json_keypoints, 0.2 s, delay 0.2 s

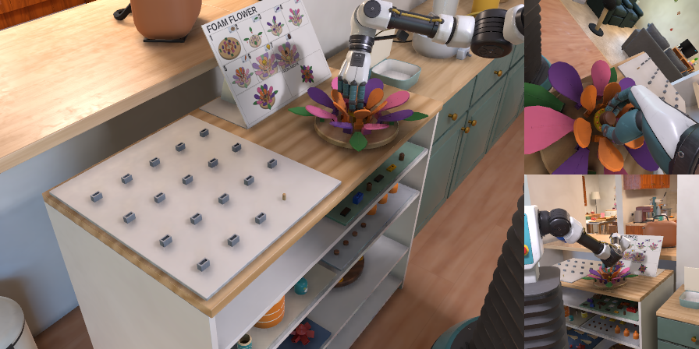R 447 -461 74, 0 0 -100, 39 92 -1, 23, tips 16 27 124, 24 65 125, 6 65 125, -10 40 63, -21 40 57. Base. Camera 795 781 774, -6 -80 -59, -100 8 -2
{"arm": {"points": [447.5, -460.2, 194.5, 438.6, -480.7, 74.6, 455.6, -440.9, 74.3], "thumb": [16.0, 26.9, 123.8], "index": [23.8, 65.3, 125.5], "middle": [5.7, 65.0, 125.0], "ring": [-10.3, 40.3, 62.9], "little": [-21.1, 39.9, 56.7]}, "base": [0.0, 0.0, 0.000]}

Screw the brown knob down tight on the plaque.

{"arm": {"points": [446.3, -460.9, 194.4, 433.2, -467.1, 74.4, 458.9, -455.0, 74.4], "thumb": [16.1, 46.0, 117.8], "index": [22.0, 53.1, 122.3], "middle": [5.4, 54.3, 121.1], "ring": [-10.2, 40.8, 58.7], "little": [-21.0, 40.0, 53.4]}}
